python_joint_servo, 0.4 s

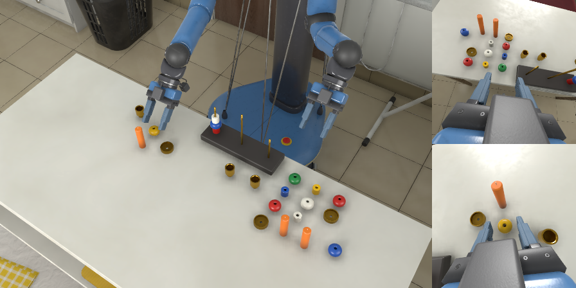R joints -25 21 72 -14 -49 21, 670 19 43, 70 12 -71, 17 -98 0, 54. L joints 46 -4 122 27 -82 -34, 453 459 149, 70 9 -71, 13 -99 0, 54. Torso joints 667. Camera 1276 889 1217, -44 -44 -78, -67 74 -4
right.servo_j([-0.444, 0.360, 1.253, -0.251, -0.861, 0.358])
right.gripper.move(0.054)
left.servo_j([0.802, -0.062, 2.134, 0.463, -1.423, -0.586])
left.gripper.move(0.054)
torso.move(0.667)

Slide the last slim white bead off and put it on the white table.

right.servo_j([-0.451, 0.319, 1.399, -0.237, -0.964, 0.335])
